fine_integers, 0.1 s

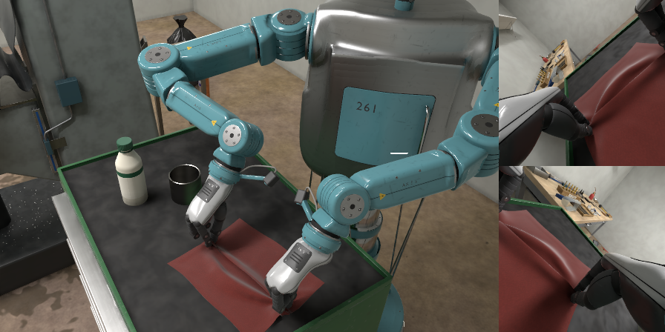R 462 -323 16, 0 0 -100, 82 -57 0, 0, tips 15 36 125, 17 49 125, 6 45 63. L 578 -149 16, 1 0 -100, -82 57 -1, 0, tips 15 -38 125, 16 -52 126, 6 -43 66. Camera 1059 -100 687, -78 -18 -61, -23 97 0
46227,-32294,1566,27794,14643,9,0,1464,3558,12516,1690,4934,12492,630,4510,6272,57773,-14895,1582,-14612,27736,-136,0,1463,-3830,12543,1645,-5218,12568,642,-4330,6642

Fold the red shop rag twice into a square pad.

46201,-32330,1246,27789,14642,-49,0,1569,5053,12024,1882,3682,12005,632,4497,6313,57845,-14770,1186,-14634,27726,-88,7,1571,-5358,12046,1847,-3936,12109,643,-4380,6348
